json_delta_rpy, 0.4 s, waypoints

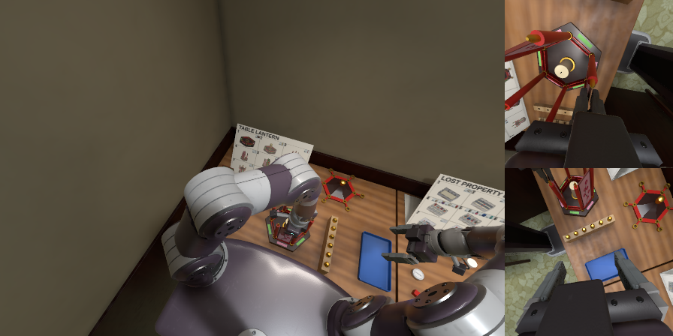R 358 -323 1132, 9 40 -91, 98 -21 0, 92. L 322 -4 988, 0 9 -100, -100 -2 0, 9. Base. Camera 9 26 1817, 53 23 -81, 39 -92 0

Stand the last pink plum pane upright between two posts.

{"right": {"position": {"x": 0.1, "y": 0.0, "z": -0.1}}, "left": {"position": {"x": 1.6, "y": 4.5, "z": 37.3}, "rotation": {"roll": -0.1, "pitch": 0.0, "yaw": 0.0}}, "base": {"forward": 0.1, "left": 0.0, "turn_left": 0.0}}
